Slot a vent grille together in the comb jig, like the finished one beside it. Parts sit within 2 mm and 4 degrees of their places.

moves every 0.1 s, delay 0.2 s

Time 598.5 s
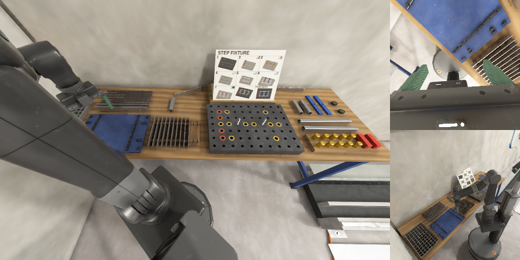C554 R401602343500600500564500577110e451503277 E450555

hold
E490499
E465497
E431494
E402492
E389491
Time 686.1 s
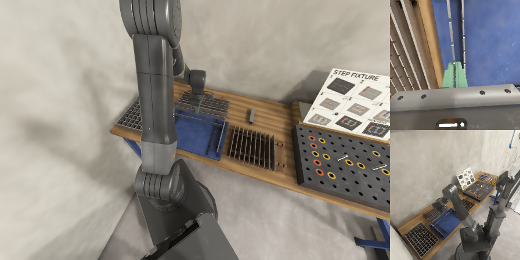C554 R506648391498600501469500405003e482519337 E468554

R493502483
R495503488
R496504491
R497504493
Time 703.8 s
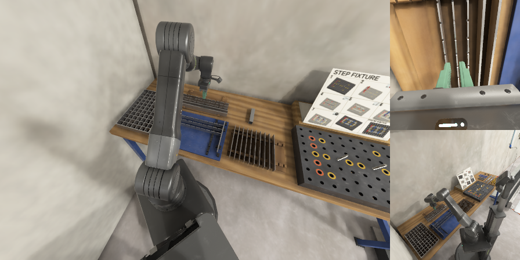C554 R520651432500600499470500405017e489541361 E468554

R500515501
R500514499
R499511498
R499509498
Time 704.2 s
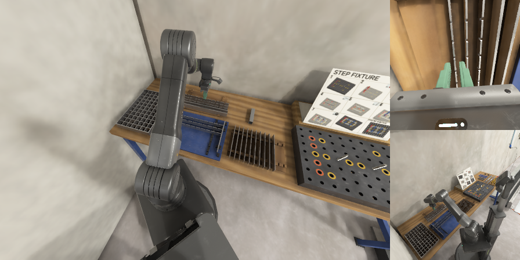C554 R521657436500600500470500405017e491546365 E468554

R499507499
hold
hold
hold
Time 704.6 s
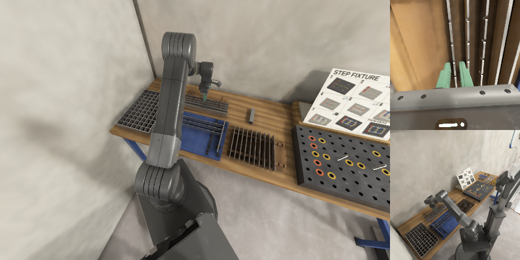C554 R521661436500600500470500405017e491548367 E468554

hold
hold
hold
R500498498
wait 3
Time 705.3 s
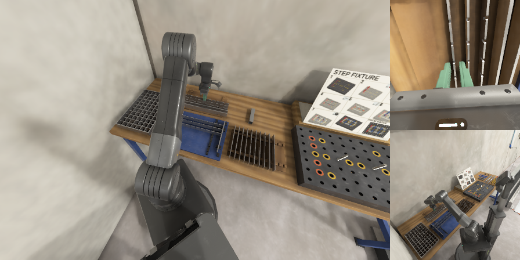C554 R521661436500600500470500405017e491548367 E468554

R500499499500500500493
hold
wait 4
R500499499500500500491
hold
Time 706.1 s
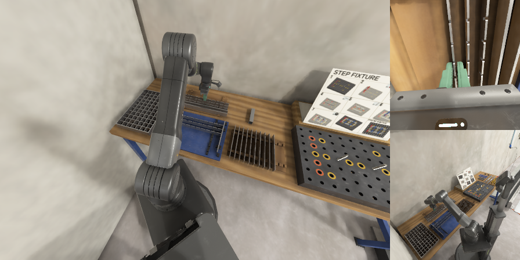C554 R521661436500600500470500405009e491548367 E468554

hold
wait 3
R499496499
R500491499
R500483499
